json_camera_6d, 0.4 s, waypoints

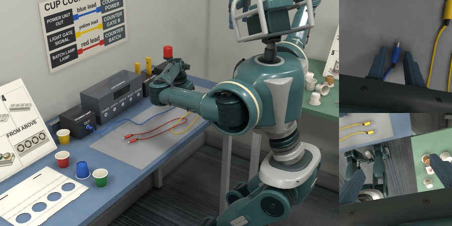R 301 -394 1895, 2 87 49, 58 -41 71, 110. L 74 -57 1995, 23 70 68, 76 31 -58, 28. Base. Camera 940, -2 -87 -49
{"right": {"position": [0.301, -0.394, 1.895], "rotation": [-0.815, -0.271, 0.512, 0.579, -0.407, 0.707], "gripper": 0.110}, "left": {"position": [0.074, -0.057, 1.995], "rotation": [0.613, -0.642, 0.459, 0.756, 0.309, -0.577], "gripper": 0.028}, "base": [0.000, 0.000, 0.000]}

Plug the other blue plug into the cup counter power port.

{"right": {"position": [0.300, -0.395, 1.895], "rotation": [-0.815, -0.271, 0.512, 0.579, -0.407, 0.707], "gripper": 0.110}, "left": {"position": [0.074, -0.057, 1.995], "rotation": [0.613, -0.643, 0.459, 0.756, 0.309, -0.577], "gripper": 0.000}, "base": [0.000, 0.000, 0.000]}
